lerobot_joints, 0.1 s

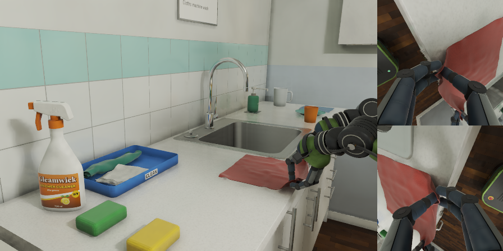R joints -7 -14 119 21 -42 157, 509 -126 31, 39 16 -90, -84 -34 -43, 0, tips 0 -11 145, 12 1 146, -12 2 146. L joints -12 -14 119 19 -41 160, 507 93 32, 39 -19 -90, 81 -39 44, 0, tips 0 8 144, 12 -6 145, -12 -6 145. Torso joints 694. Base. Camera 331 908 381, 53 -81 -24, -84 -55 1
{"right_j1.pos": -6.8, "right_j2.pos": -14.4, "right_j3.pos": 119.1, "right_j4.pos": 21.4, "right_j5.pos": -42.3, "right_j6.pos": 157.3, "right_grip.pos": 0, "right_thumb_x.pos": 0.0, "right_thumb_y.pos": -10.9, "right_thumb_z.pos": 144.9, "right_index_x.pos": 11.5, "right_index_y.pos": 1.3, "right_index_z.pos": 146.3, "right_middle_x.pos": -11.5, "right_middle_y.pos": 1.7, "right_middle_z.pos": 145.7, "left_j1.pos": -11.8, "left_j2.pos": -14.0, "left_j3.pos": 118.6, "left_j4.pos": 19.5, "left_j5.pos": -40.8, "left_j6.pos": 159.5, "left_grip.pos": 0, "left_thumb_x.pos": 0.0, "left_thumb_y.pos": 8.0, "left_thumb_z.pos": 143.7, "left_index_x.pos": 11.5, "left_index_y.pos": -6.0, "left_index_z.pos": 145.3, "left_middle_x.pos": -11.5, "left_middle_y.pos": -5.8, "left_middle_z.pos": 145.1, "t1.pos": 693.9, "forward.pos": 0.0, "left.pos": 0.0, "turn_left.pos": 0.0}

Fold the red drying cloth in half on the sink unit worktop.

{"right_j1.pos": -7.5, "right_j2.pos": -9.5, "right_j3.pos": 119.9, "right_j4.pos": 16.3, "right_j5.pos": -50.9, "right_j6.pos": 162.6, "right_grip.pos": 0, "right_thumb_x.pos": 0.0, "right_thumb_y.pos": -2.2, "right_thumb_z.pos": 141.3, "right_index_x.pos": 11.5, "right_index_y.pos": -5.8, "right_index_z.pos": 142.8, "right_middle_x.pos": -11.5, "right_middle_y.pos": -3.9, "right_middle_z.pos": 142.8, "left_j1.pos": -11.6, "left_j2.pos": -9.2, "left_j3.pos": 119.3, "left_j4.pos": 16.1, "left_j5.pos": -49.8, "left_j6.pos": 163.0, "left_grip.pos": 0, "left_thumb_x.pos": 0.0, "left_thumb_y.pos": 7.2, "left_thumb_z.pos": 143.4, "left_index_x.pos": 11.5, "left_index_y.pos": -4.7, "left_index_z.pos": 144.9, "left_middle_x.pos": -11.5, "left_middle_y.pos": -4.5, "left_middle_z.pos": 144.7, "t1.pos": 693.9, "forward.pos": -0.1, "left.pos": -0.1, "turn_left.pos": 0.0}
